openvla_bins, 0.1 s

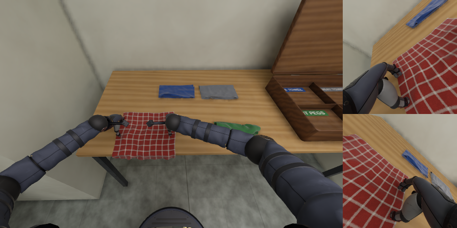R -9 79 783, 0 64 77, -5 -77 64, 64, tips 15 7 125, 24 86 125, 7 86 125, -10 41 66, -22 39 59. L -282 82 780, 0 64 77, 1 77 -64, 64, tips 15 -7 124, 24 -86 125, 7 -86 125, -10 -40 66, -21 -39 59. Base. Head 0 50. Camera 681, 0 -64 -77

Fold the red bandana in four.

128 130 128 128 128 128 171 128 128 128 128 128 128 128 128 128 128 128 128 128 128 128 128 130 128 128 128 128 170 128 128 128 128 128 128 128 128 128 128 128 128 128 128 128 128 128 128 128 128
